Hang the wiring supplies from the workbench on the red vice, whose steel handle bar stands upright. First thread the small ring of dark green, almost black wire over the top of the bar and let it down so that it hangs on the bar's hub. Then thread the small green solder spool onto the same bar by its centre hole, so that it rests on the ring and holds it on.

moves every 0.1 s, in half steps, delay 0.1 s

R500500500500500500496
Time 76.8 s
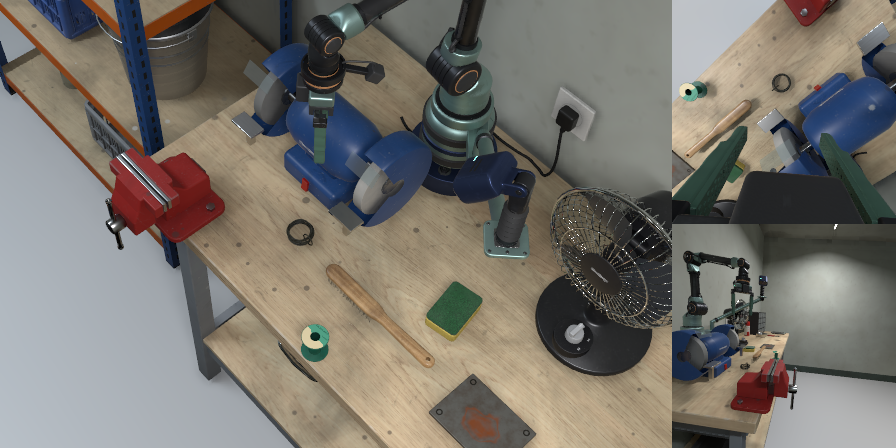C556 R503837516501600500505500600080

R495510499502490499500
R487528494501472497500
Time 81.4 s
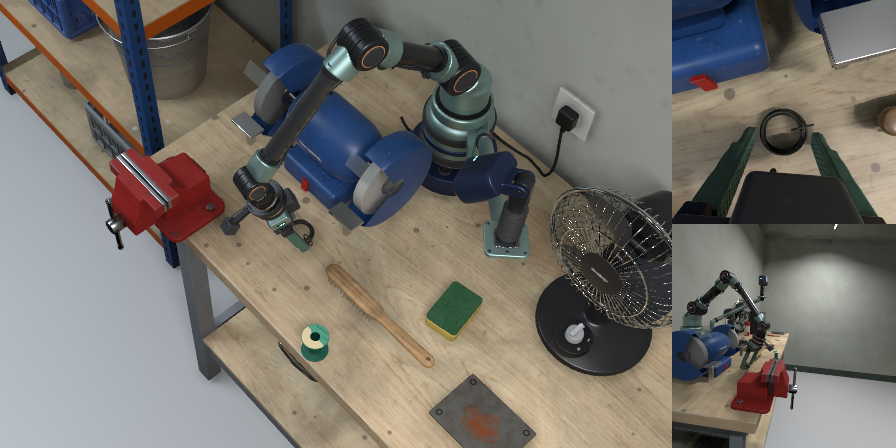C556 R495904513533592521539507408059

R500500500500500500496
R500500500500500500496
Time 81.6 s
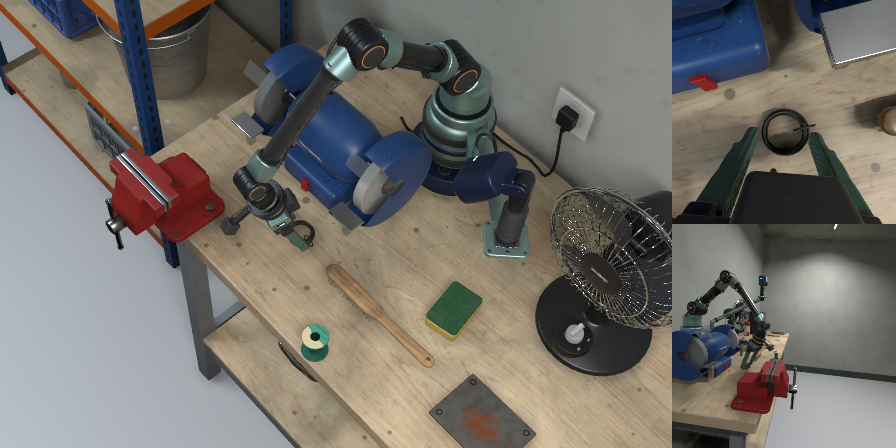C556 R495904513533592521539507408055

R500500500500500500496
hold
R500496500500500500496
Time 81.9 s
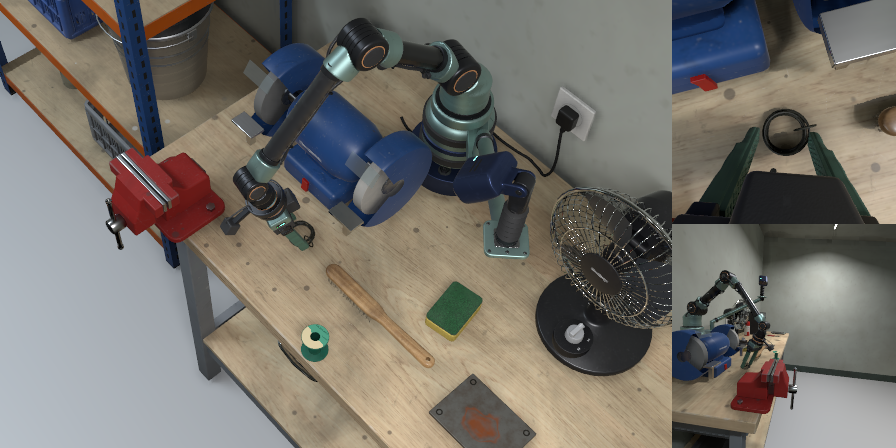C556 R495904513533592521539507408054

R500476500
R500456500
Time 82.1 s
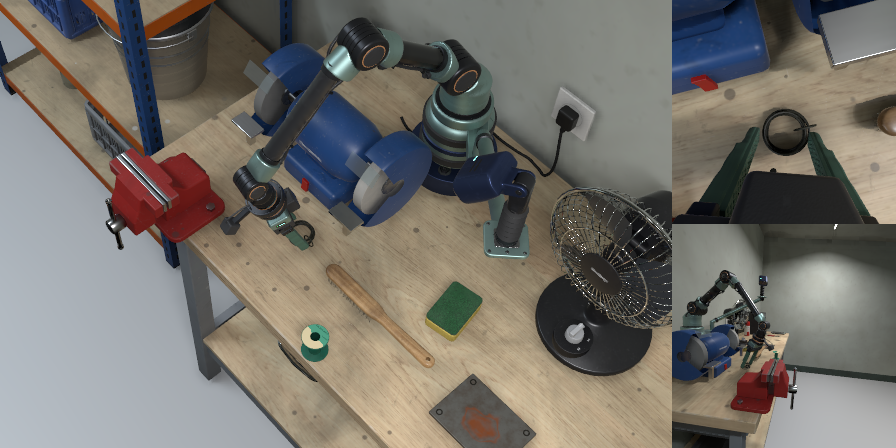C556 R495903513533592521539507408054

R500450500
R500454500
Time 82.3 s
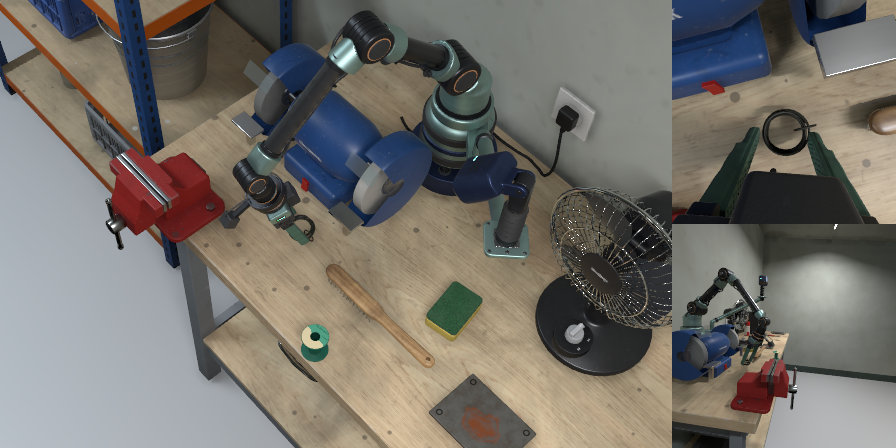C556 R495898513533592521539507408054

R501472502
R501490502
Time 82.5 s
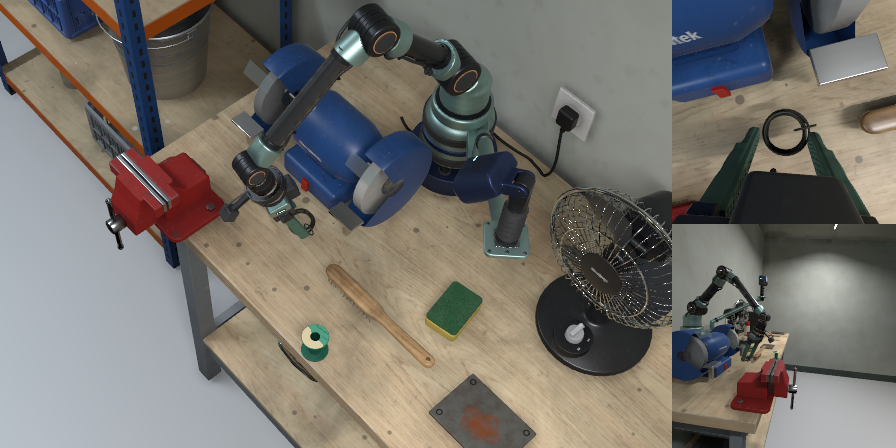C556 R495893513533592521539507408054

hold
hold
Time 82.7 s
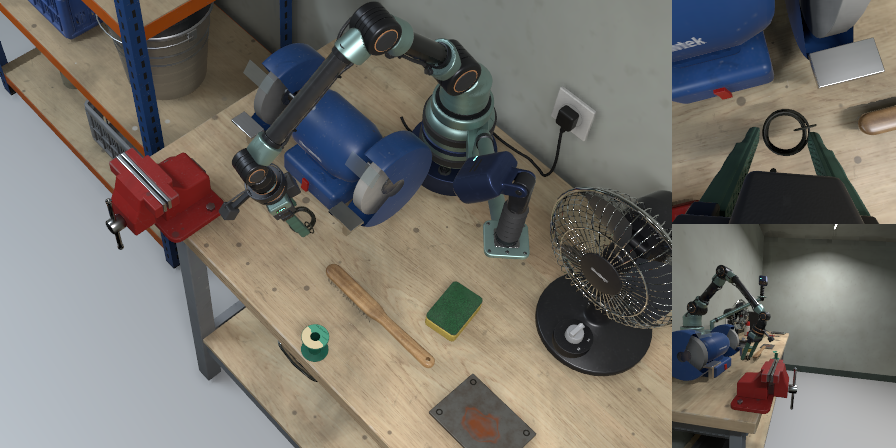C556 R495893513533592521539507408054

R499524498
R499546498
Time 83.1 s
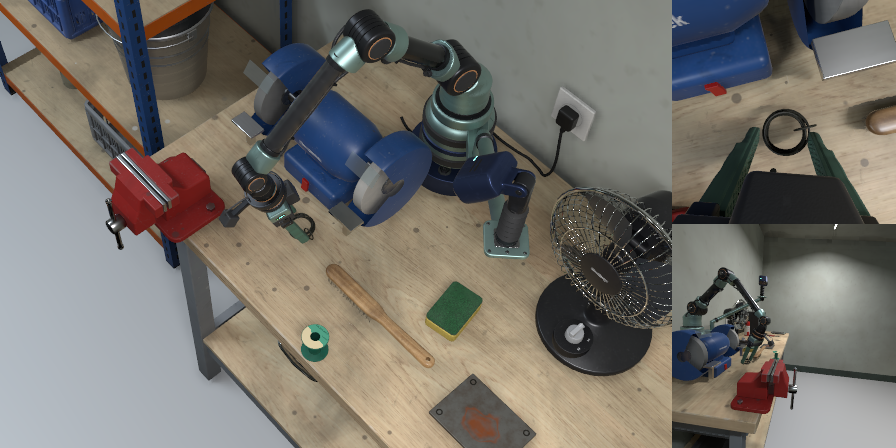C556 R495899513533592521539507408054

R500528500
hold
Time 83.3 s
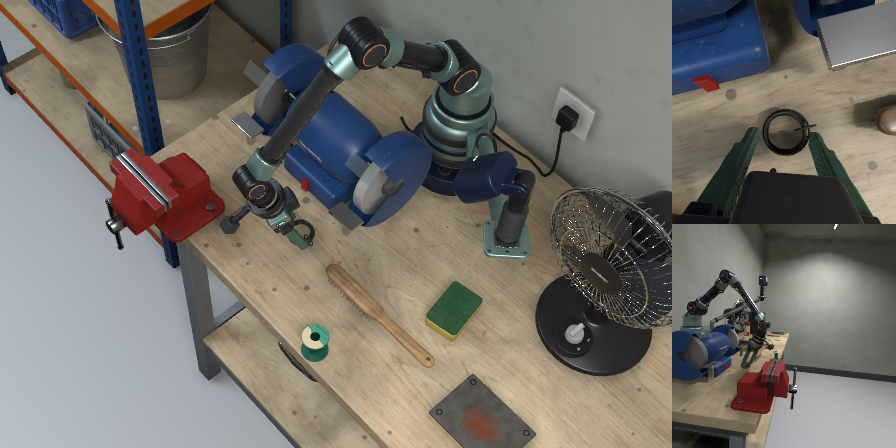C556 R495904513533592521539507408069

hold
R500500500500500500500
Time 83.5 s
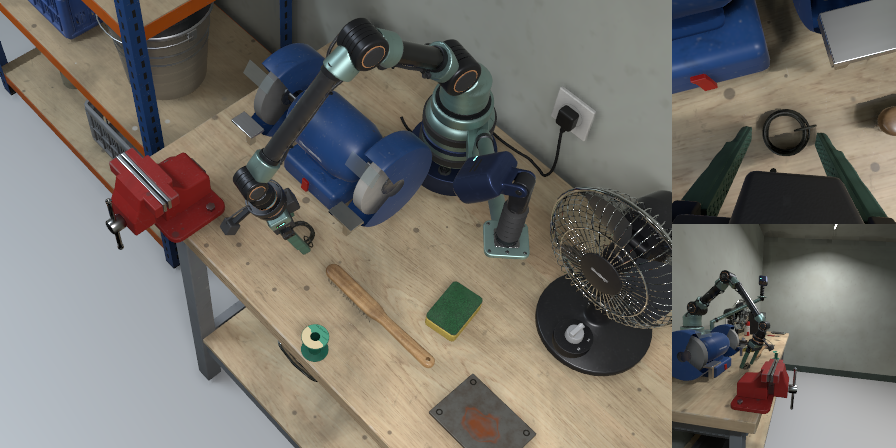C556 R495904513533592521539507408071

R503504501
R505508501
R506508503
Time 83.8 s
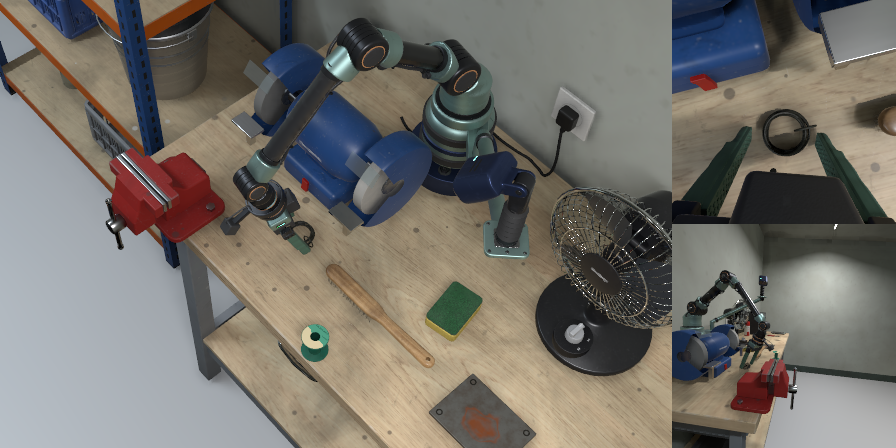C556 R495904513533592521539507408071

R505506501
R503502501
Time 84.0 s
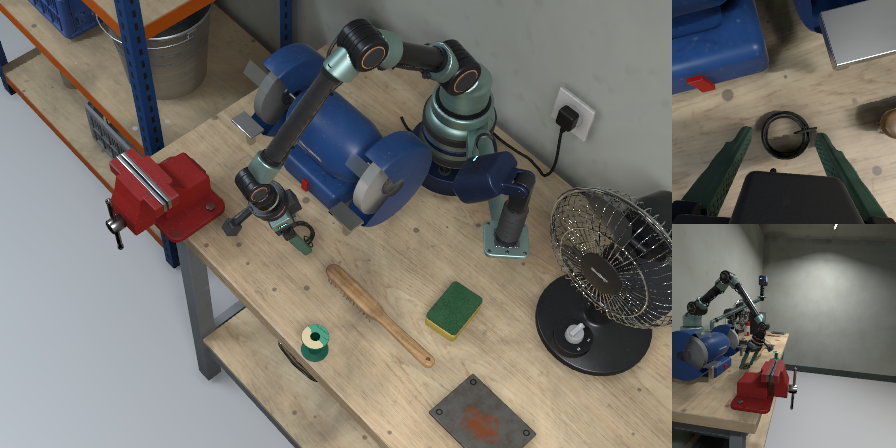C556 R496905513533592521539507408071

hold
hold
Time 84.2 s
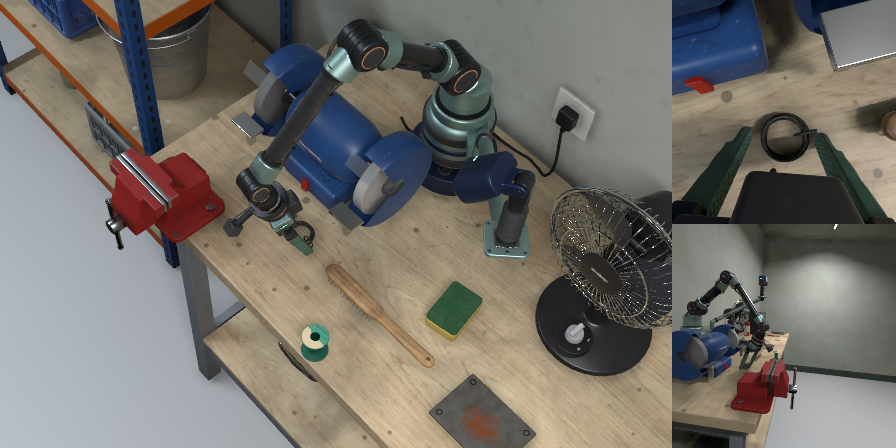C556 R496906513533592521540507408071

R498500501500500500496
hold
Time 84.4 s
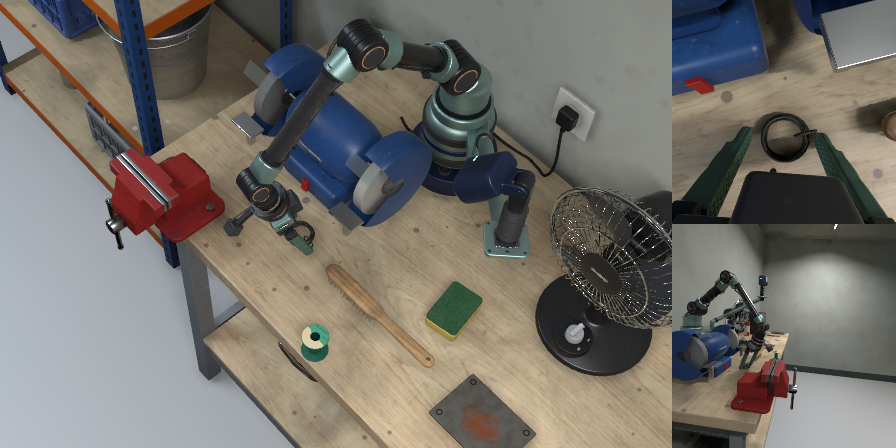C556 R496905513533592521540507408071

R500500500
R500500500500500500496
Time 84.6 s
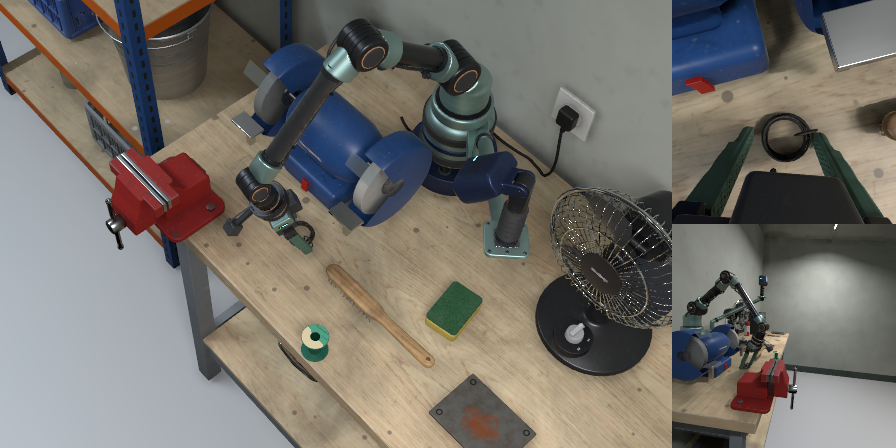C556 R496906514533592521539507408067

hold
R500500500500500500496
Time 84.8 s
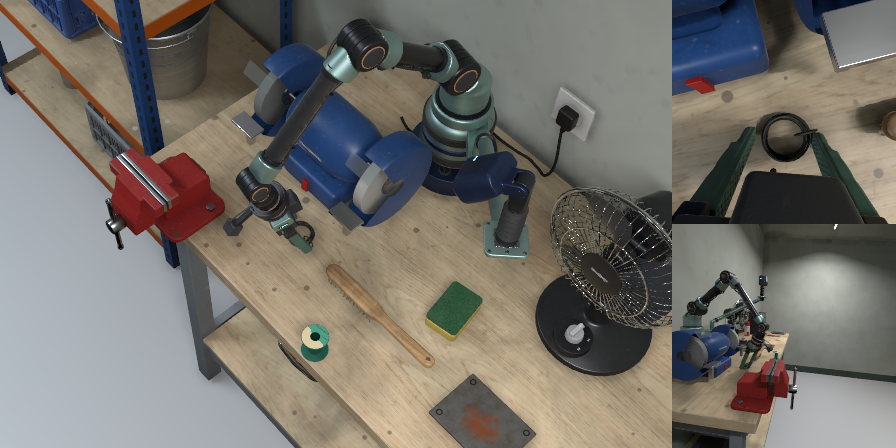C556 R496906514533592521539507408063

hold
R500500500500500500496
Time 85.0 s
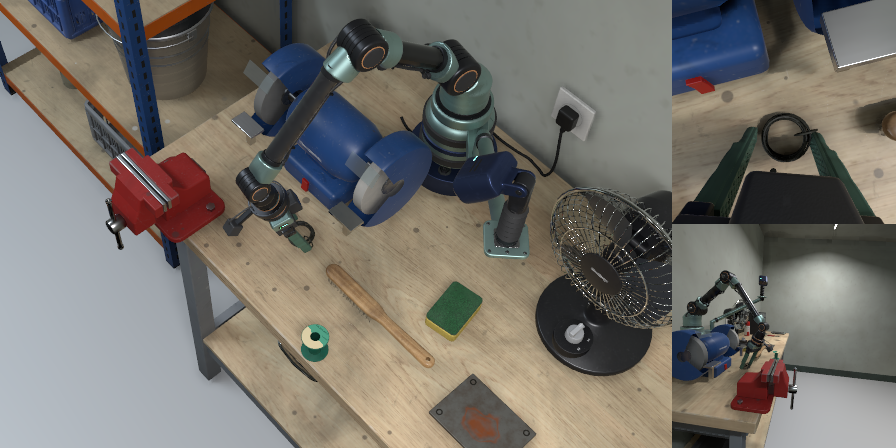C556 R496906514533592521539507408059

hold
R500500500500500500496
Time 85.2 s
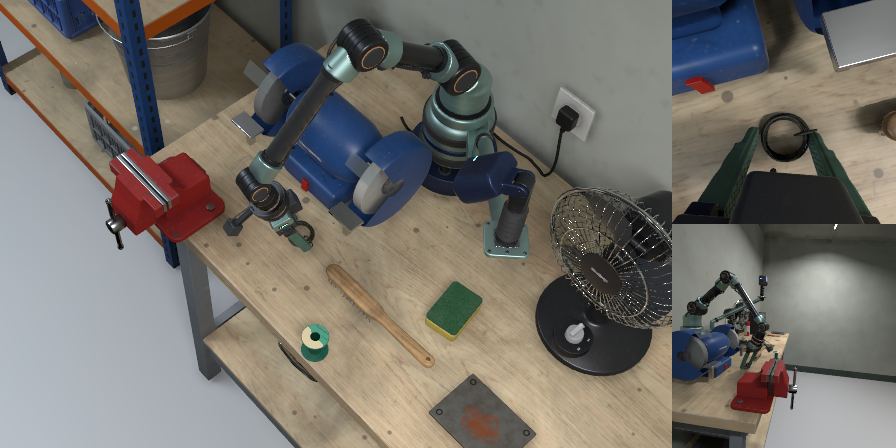C556 R496906514533592521540507408055

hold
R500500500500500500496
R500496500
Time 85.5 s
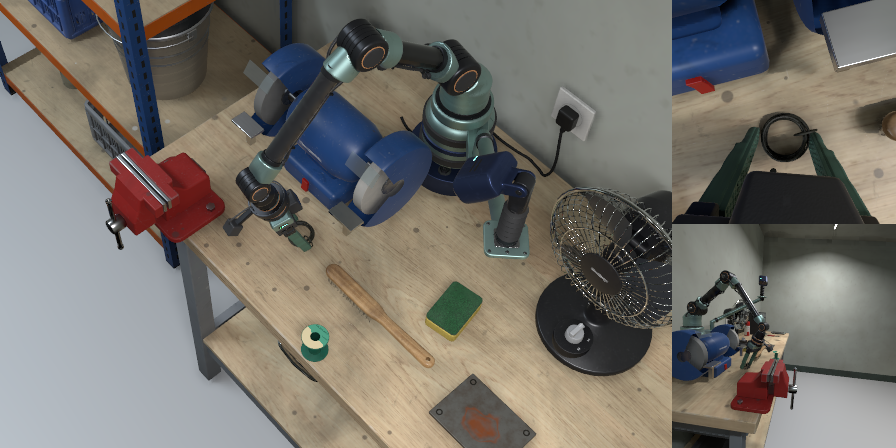C556 R496906514533592521539507408054

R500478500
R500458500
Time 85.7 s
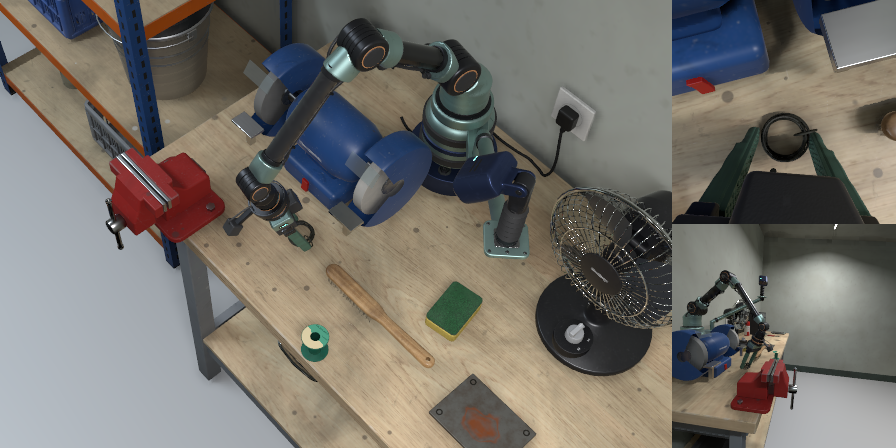C556 R496905514533592521540507408054

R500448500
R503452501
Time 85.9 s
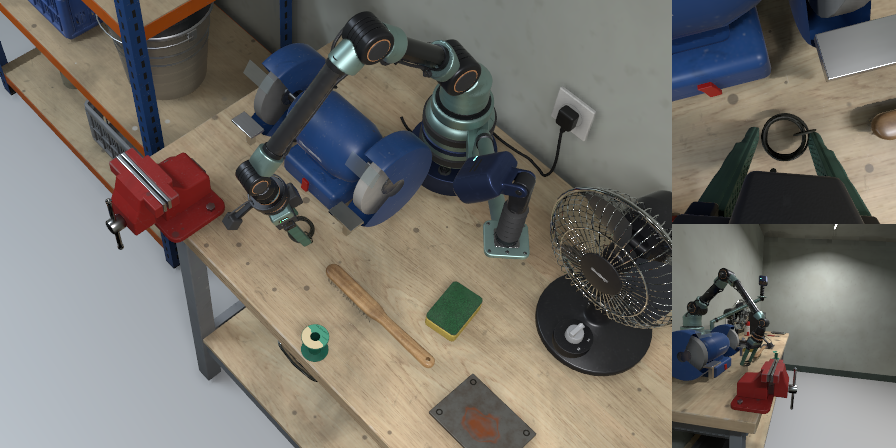C556 R496899513533592521539507408055

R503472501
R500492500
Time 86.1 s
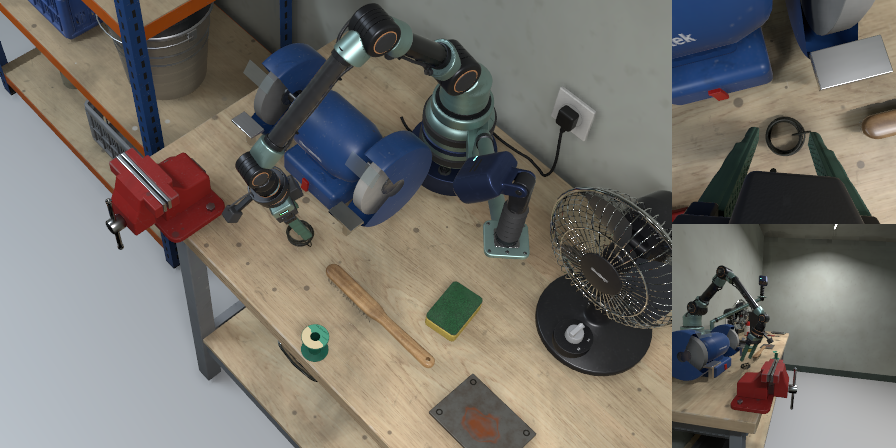C556 R496895514533592521539507408055

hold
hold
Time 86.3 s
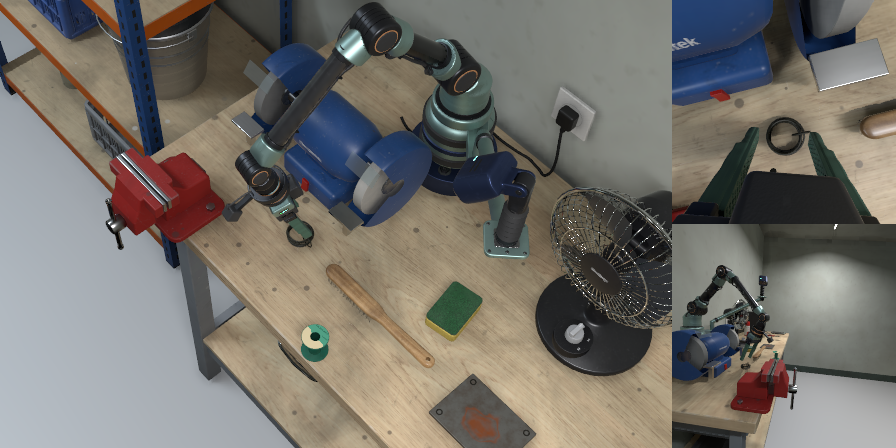C556 R496894513533592521540507408055

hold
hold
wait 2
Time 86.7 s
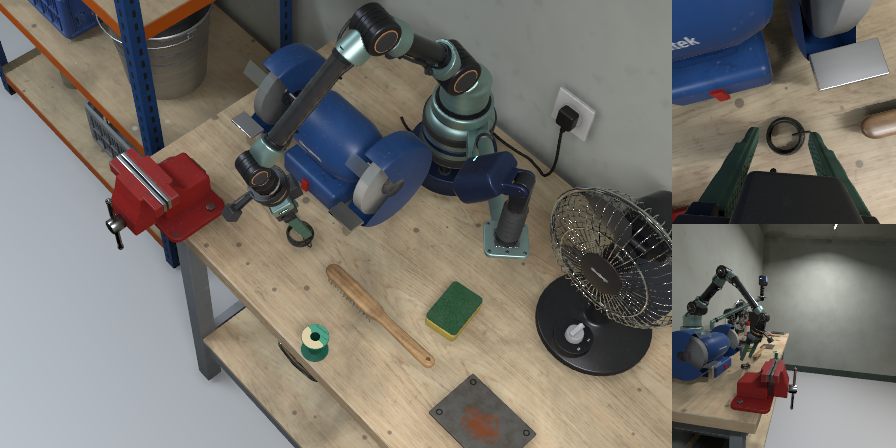C556 R496894514533592521540507408055

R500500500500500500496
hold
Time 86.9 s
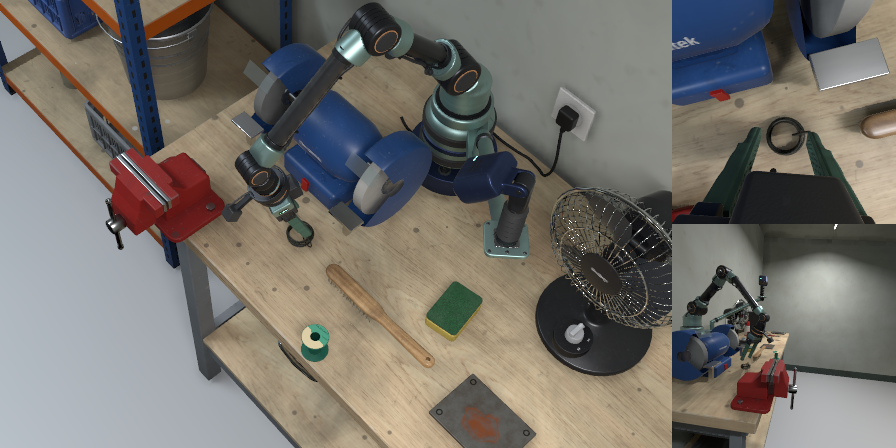C556 R496894514533592521540507408050

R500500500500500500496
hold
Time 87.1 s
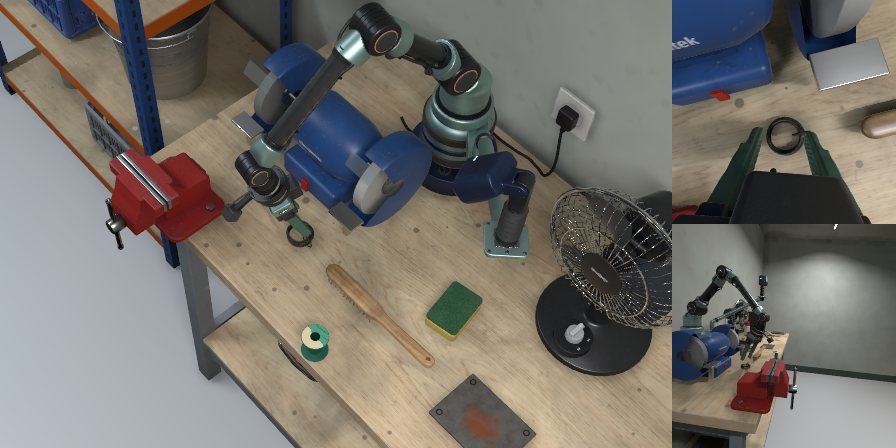C556 R496894514533592521540507408046

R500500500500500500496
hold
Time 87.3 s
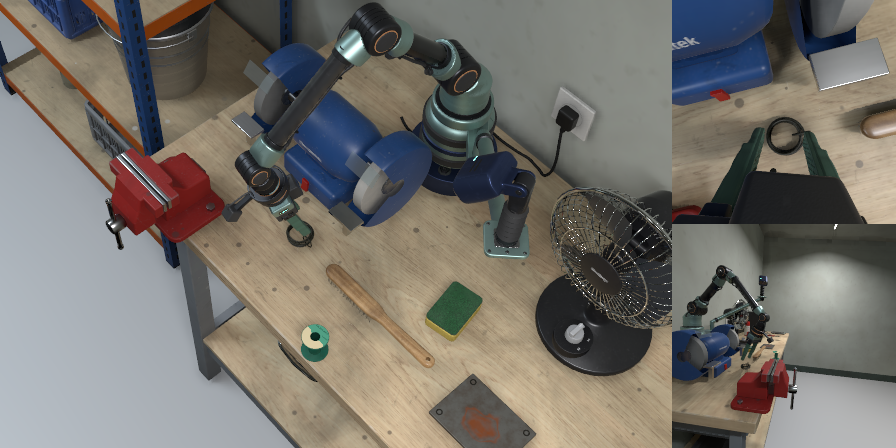C556 R496894514533592521540507408043

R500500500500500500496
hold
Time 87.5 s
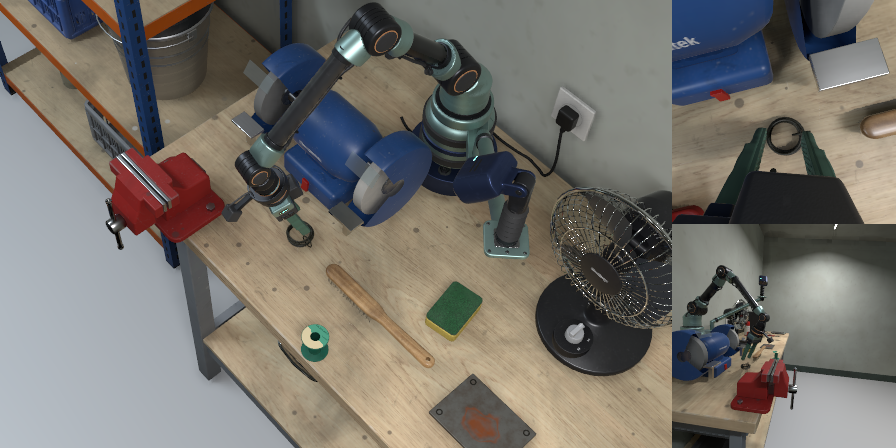C556 R496894514533592521540507408039

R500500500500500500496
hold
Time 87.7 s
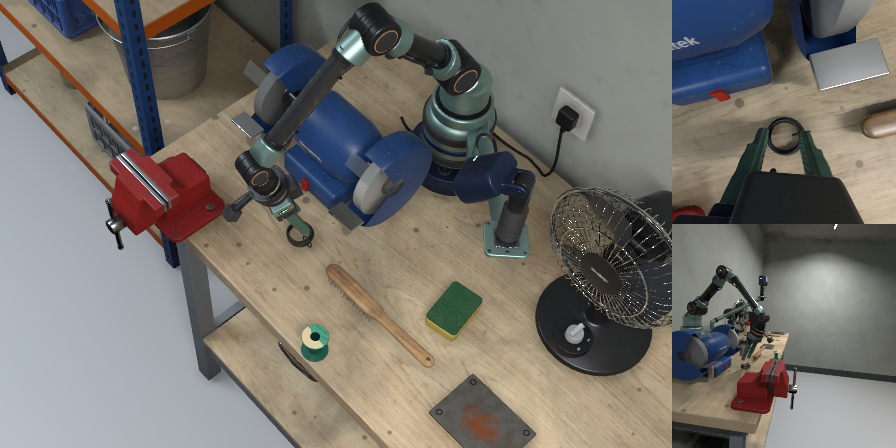C556 R496894514533592521540507408035

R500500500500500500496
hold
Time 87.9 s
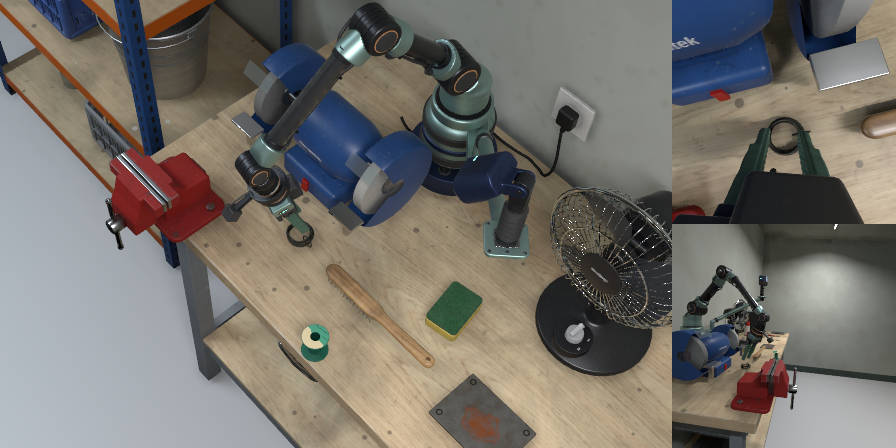C556 R496894514533592521540507408031

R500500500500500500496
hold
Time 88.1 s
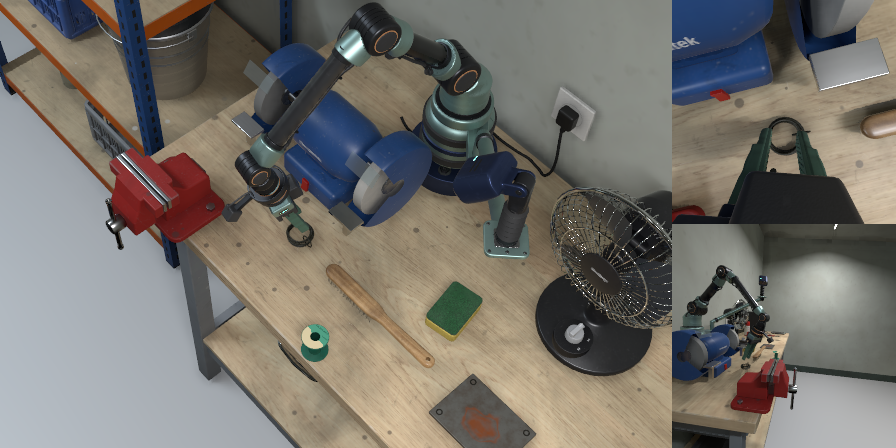C556 R496894514533592521540507408027

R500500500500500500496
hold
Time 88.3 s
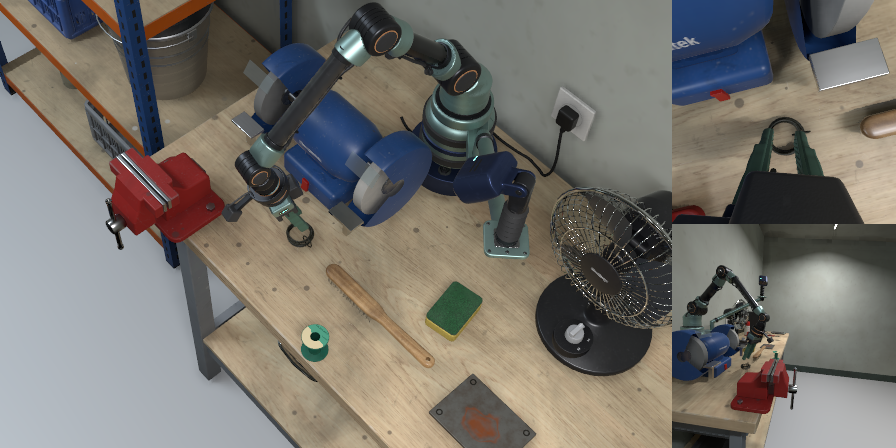C556 R496894514533592521540507408023

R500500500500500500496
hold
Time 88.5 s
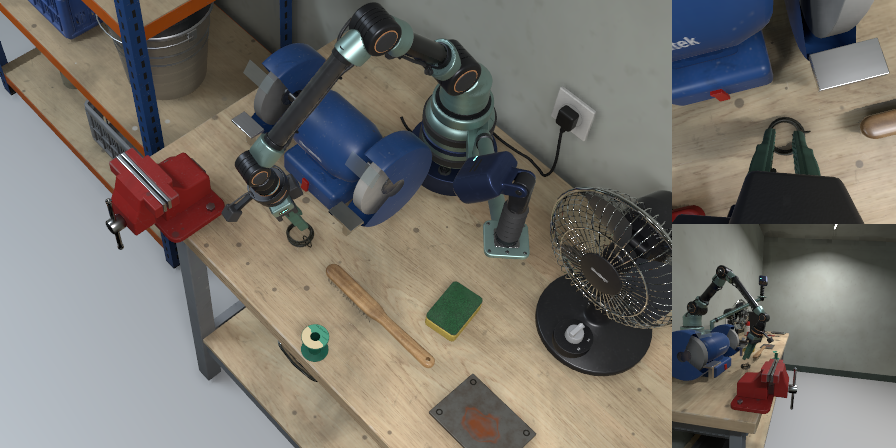C556 R496894514533592521540507408019

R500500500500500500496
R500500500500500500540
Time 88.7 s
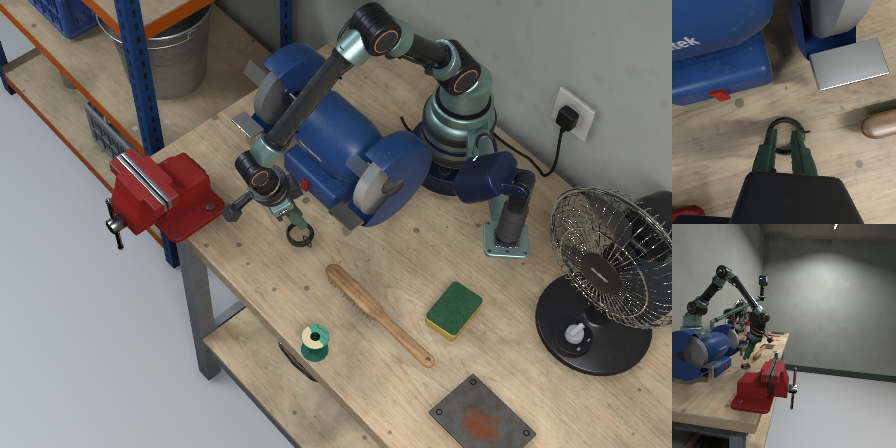C556 R496894514533592521540507408015

R500500500500500500540
R500500500500500500540
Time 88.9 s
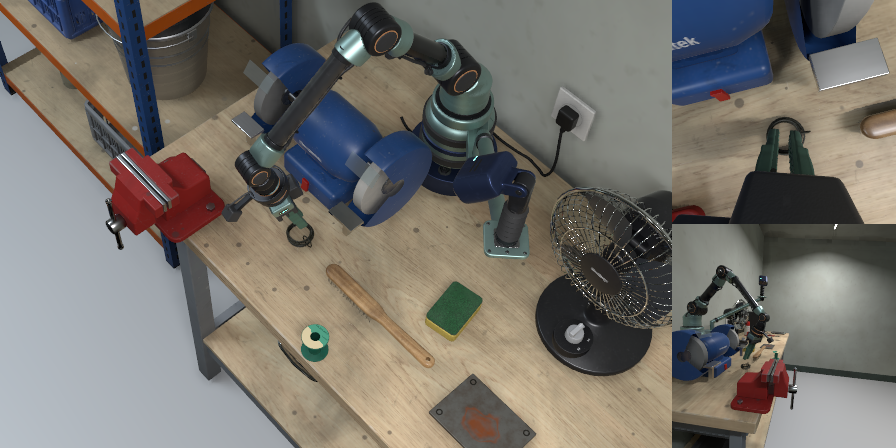C556 R496894514533592521540507408020

R500500500500500500525
hold
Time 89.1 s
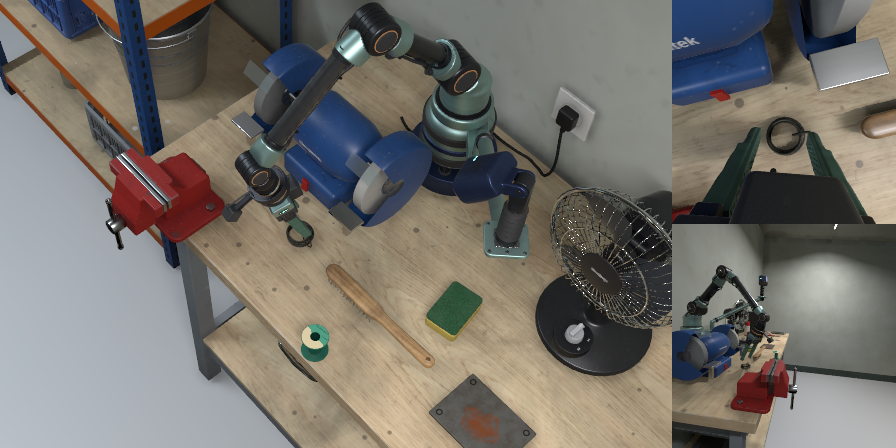C556 R496894514533592521540507408056

hold
R500502500
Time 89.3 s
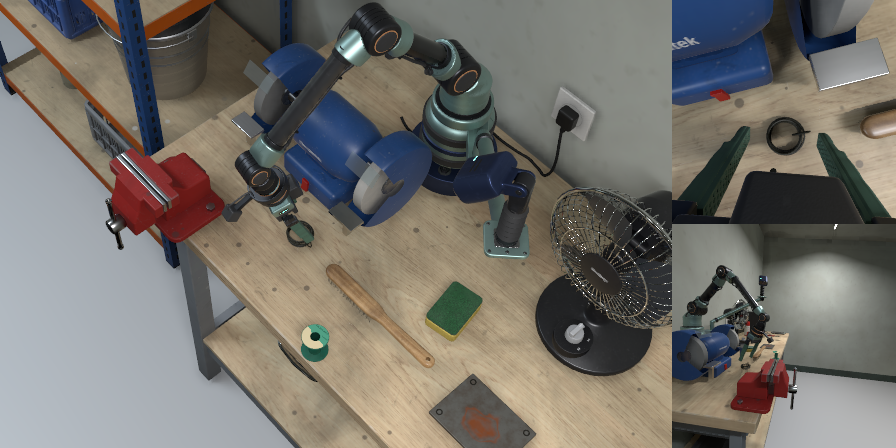C556 R496894514533592521540507408074

R497518499
R496534500
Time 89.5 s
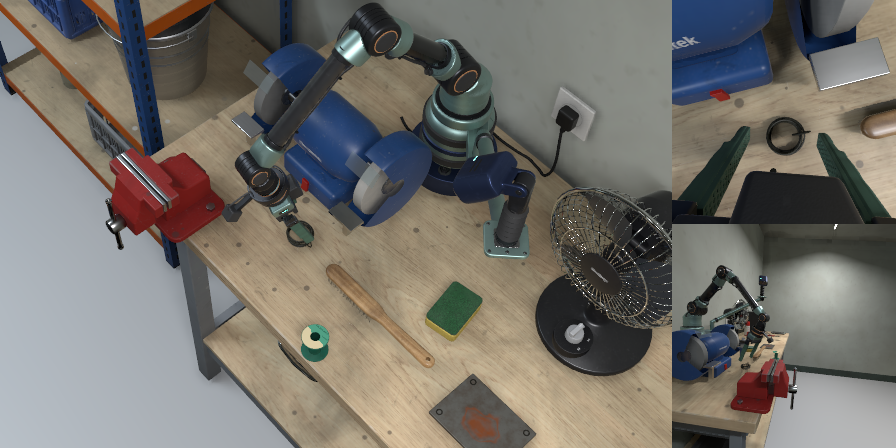C556 R496895513533592521540507408074

R496536500
R498534501
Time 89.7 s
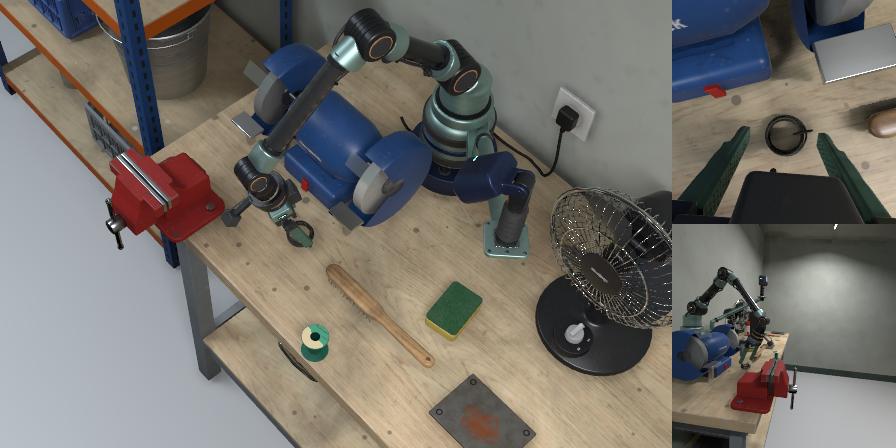C556 R495899514533592521539507408074

R500532500
R500526500
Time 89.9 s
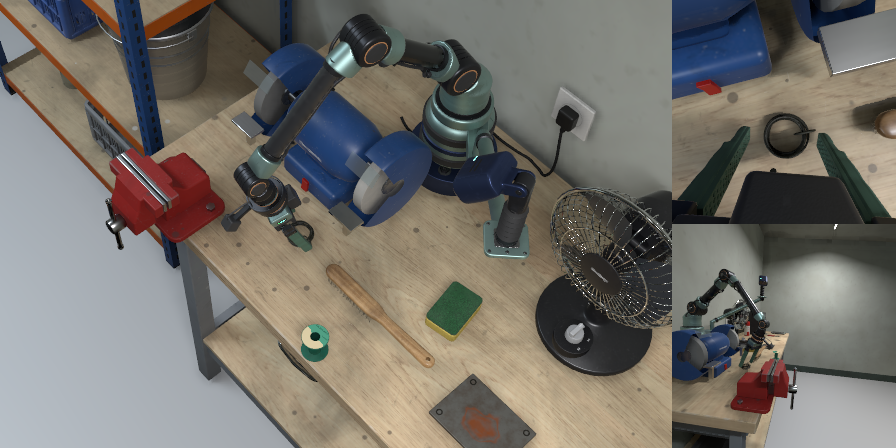C556 R495903514533592521539507408074

R499516498
hold
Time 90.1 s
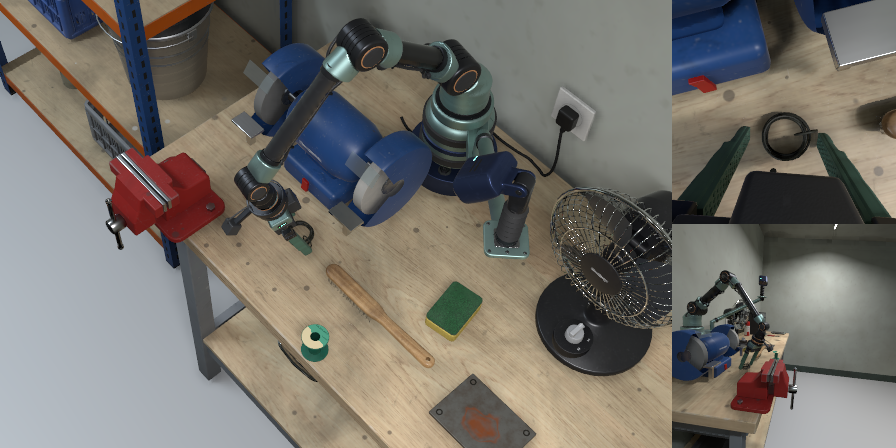C556 R495905514533592521539507408074

hold
R500500500500500500496
hold
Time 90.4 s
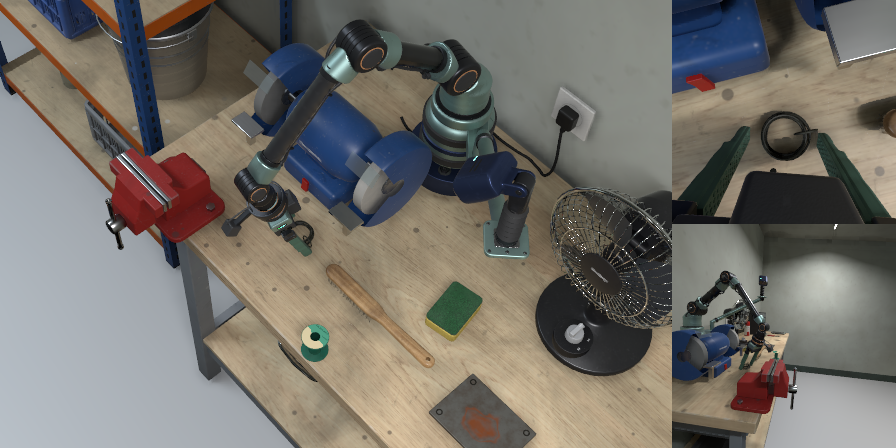C556 R495906513533592521539507408074

hold
R500500500500500500496
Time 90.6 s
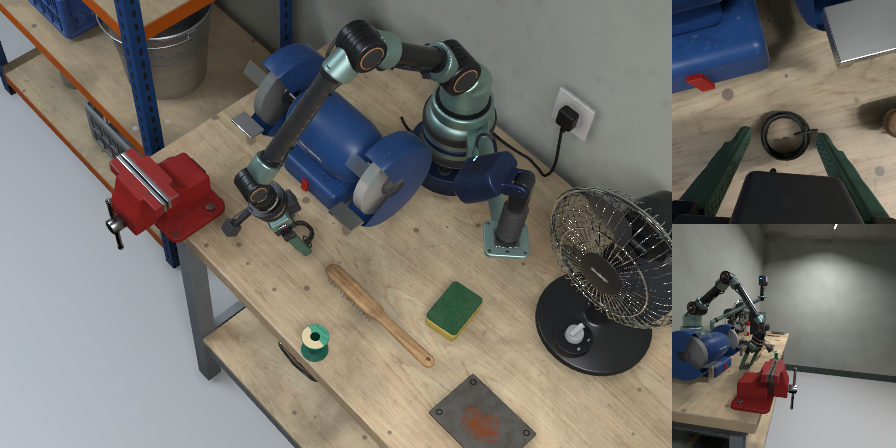C556 R495906513533592521539507408070

hold
R500500500500500500496
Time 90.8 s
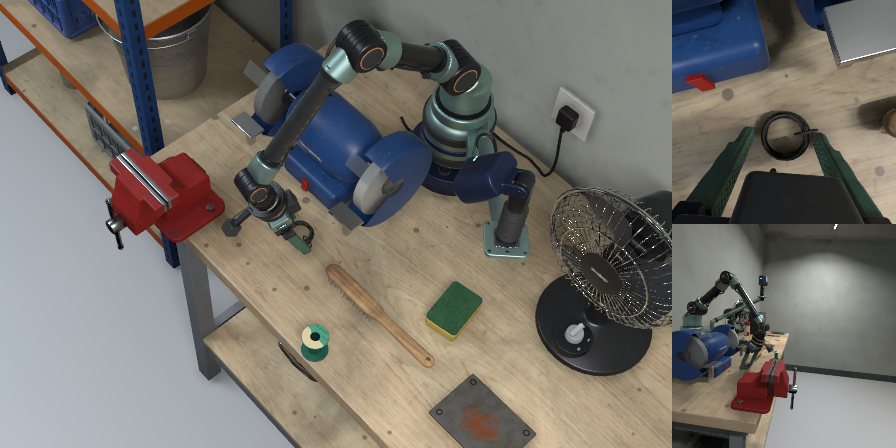C556 R495906513533592521539507408066

hold
R500500500500500500496
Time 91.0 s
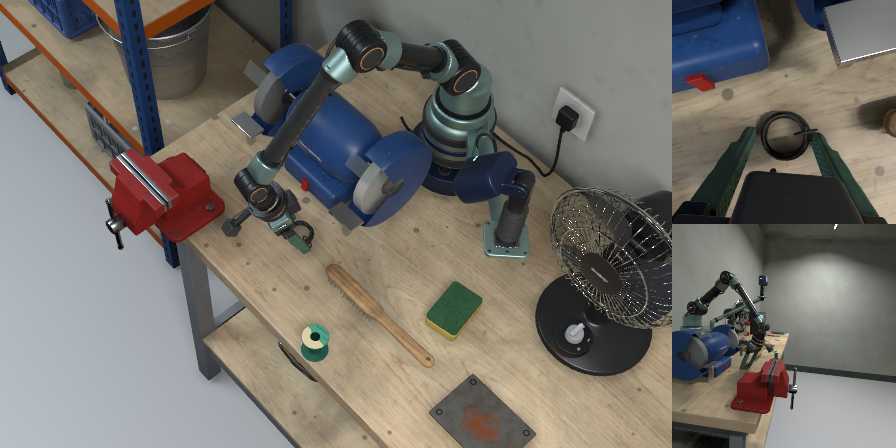C556 R495906513533592521539507408062

hold
R500500500500500500496
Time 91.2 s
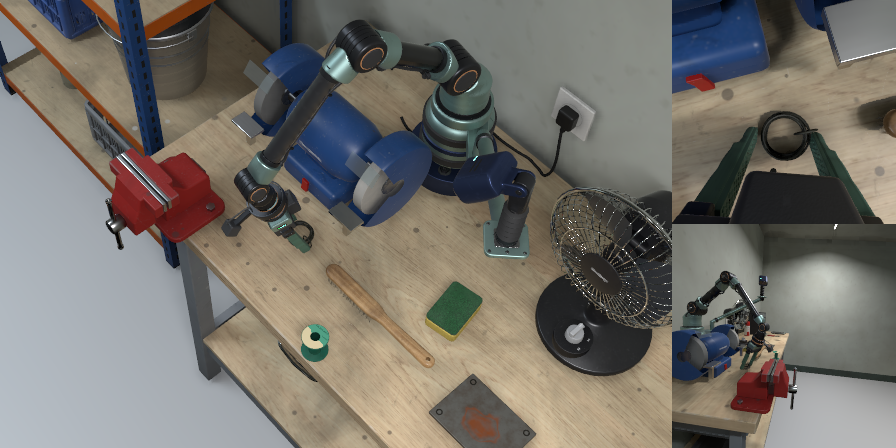C556 R495906513533592521539507408058

hold
R500500500500500500496
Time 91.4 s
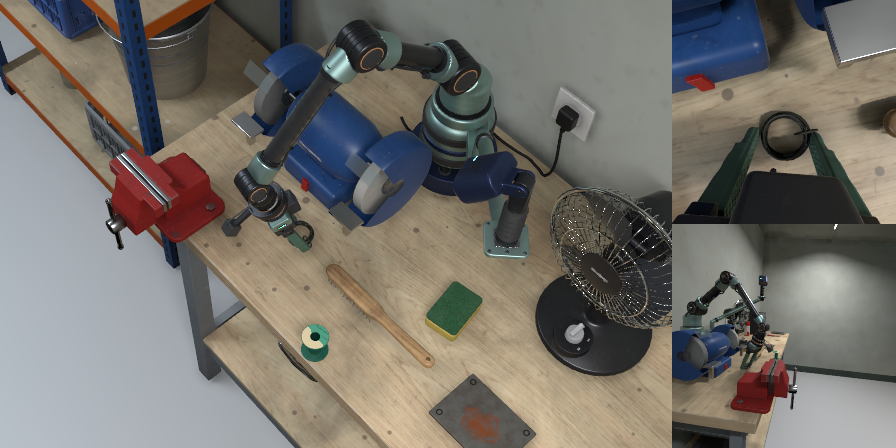C556 R495906513533592521539507408055

hold
hold
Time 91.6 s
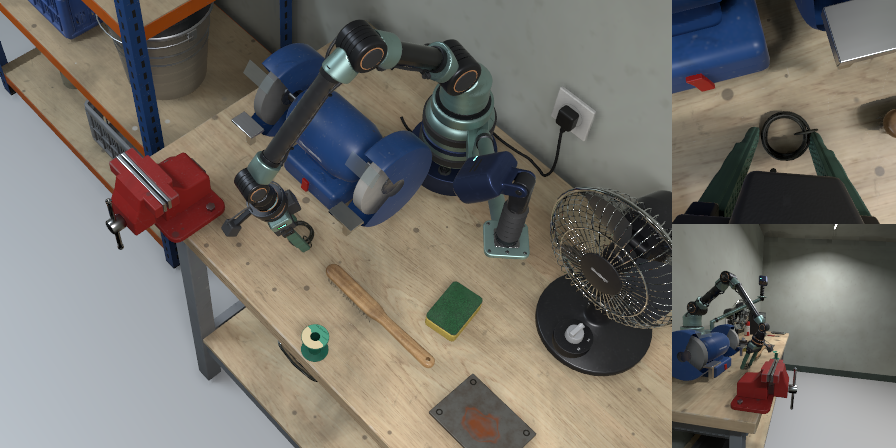C556 R495906513533592521539507408054

R501496502
R501476502
R500456500
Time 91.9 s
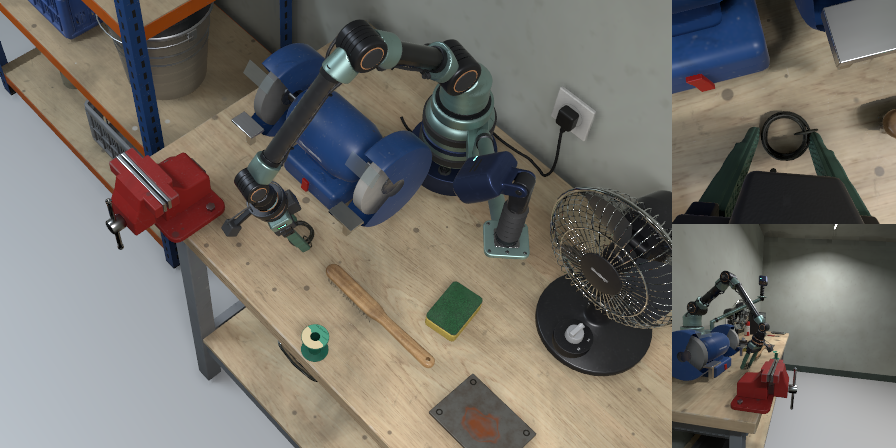C556 R495905514533592521539507408054

R500450500
R500454500
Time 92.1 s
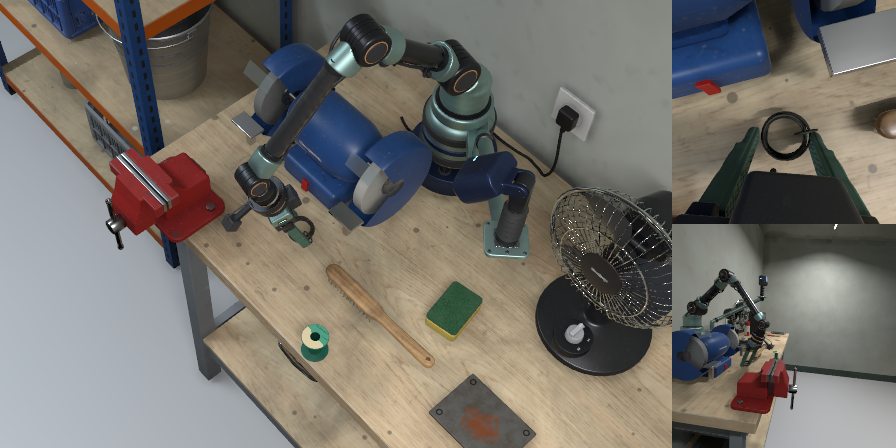C556 R495901514533592521539507408054

R500472500
R500490500
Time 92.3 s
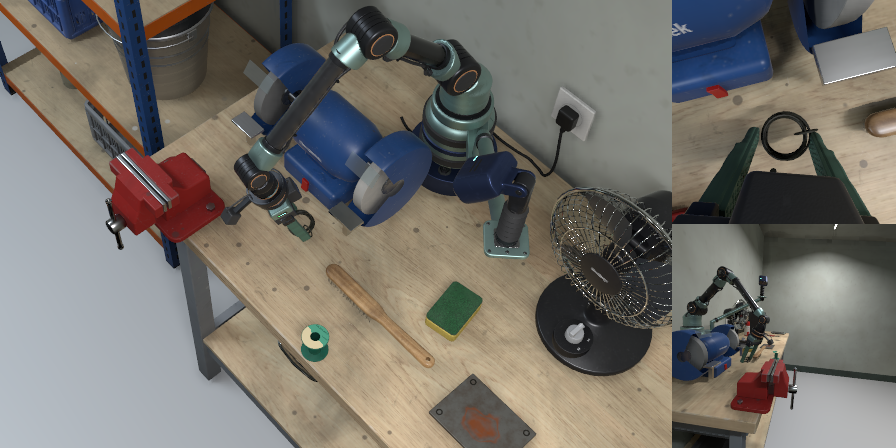C556 R495896514533592521539507408054

hold
hold
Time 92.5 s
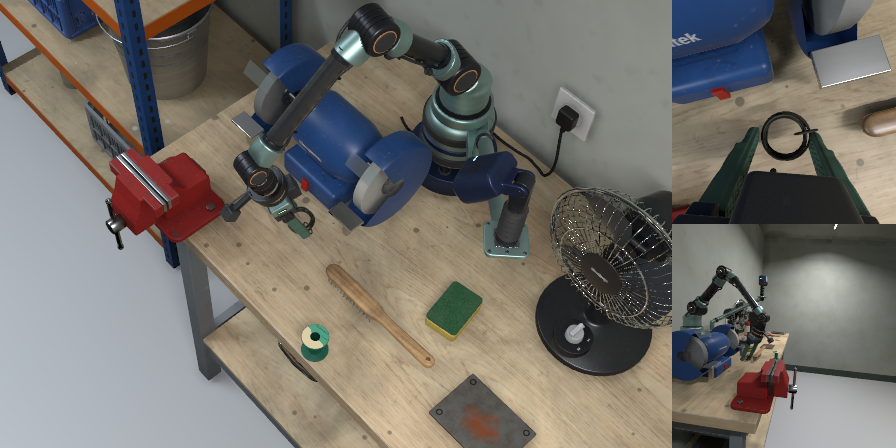C556 R495894514533592521539507408054

R481484499501514506500
R460466498504532511500
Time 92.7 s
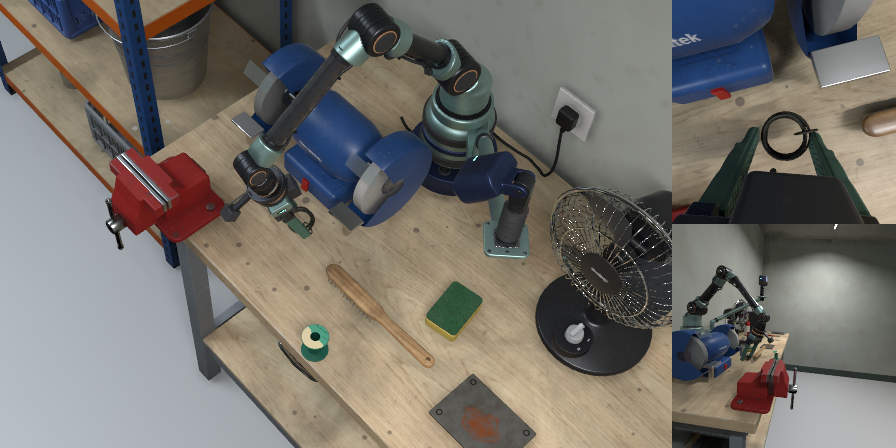C556 R495894513533592521539507408054

R443458498507556521500
R434458494509580532500
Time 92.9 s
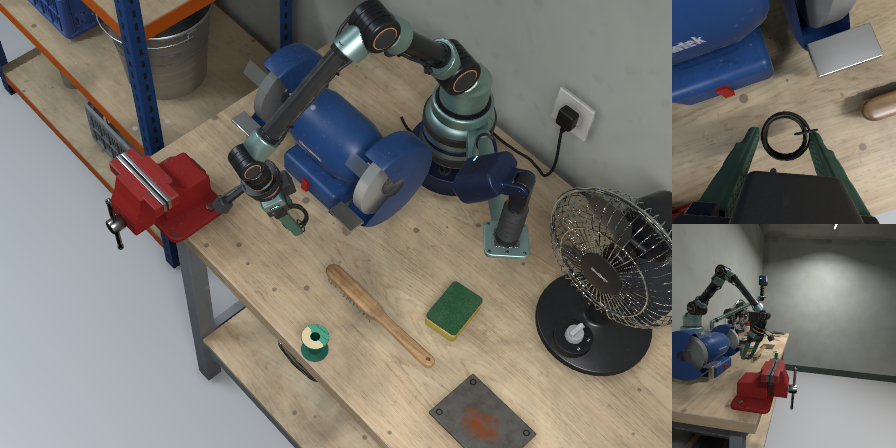C556 R491891513531593519528510405054

R429460492506592535500
R424460493504596535500
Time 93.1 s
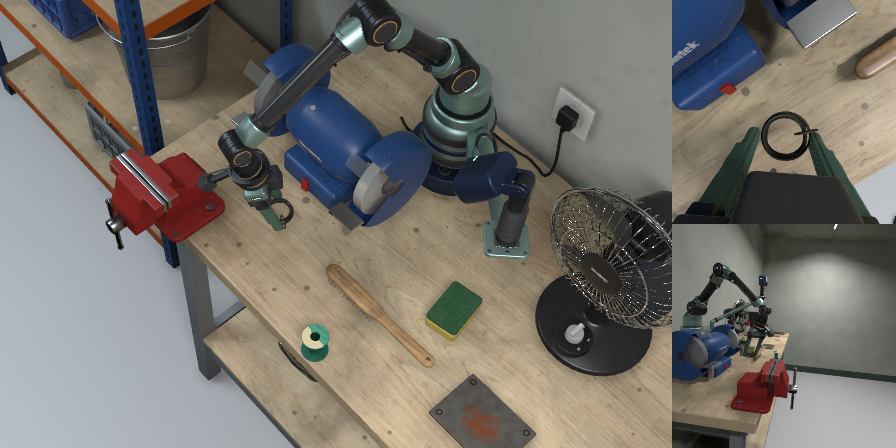C556 R484886513525596514498515401054

R424464493500596532500
R422464492496598530500
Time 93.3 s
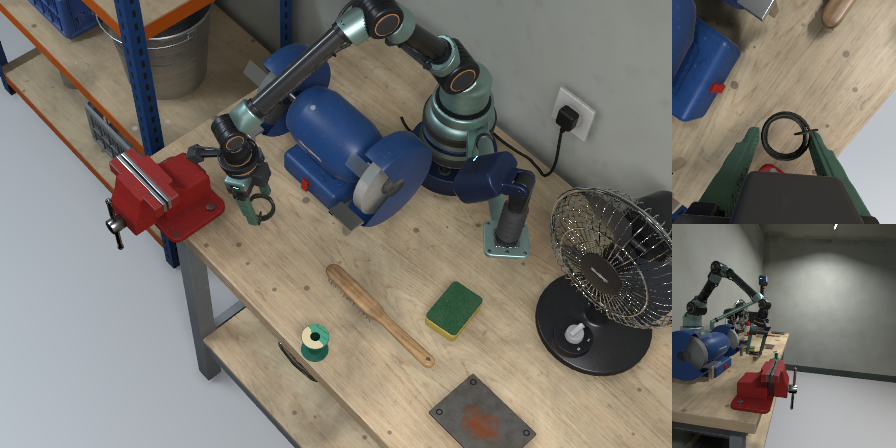C556 R475882512516598508461514409054

R421466495493598527500
R419468496487598526500
